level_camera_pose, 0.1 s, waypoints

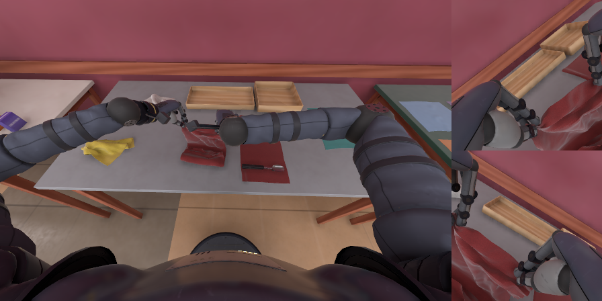R -26 427 401, -17 95 25, 1 -26 97, 0, tips 15 42 126, 25 48 125, 6 53 126, -10 41 60, -21 40 54. L -166 416 431, 24 95 18, -35 25 -90, 0, tips 15 -39 126, 25 -50 125, 7 -52 126, -10 -41 60, -21 -41 54. Base. Head 0 54. Camera 584, 0 81 58, 100 0 0
R494607350483595525501474597000t500500500i500500500m500500500r500500500l500500500 L459604358524595518465525410000t500500500i500500500m500500500r500500500l500500500 B500500500 E500500

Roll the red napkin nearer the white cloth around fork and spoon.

R493606347484596524502476597000t501511497i498496499m500496498r500499500 L458603354524596515464524410000t501491497i498505498m500504498
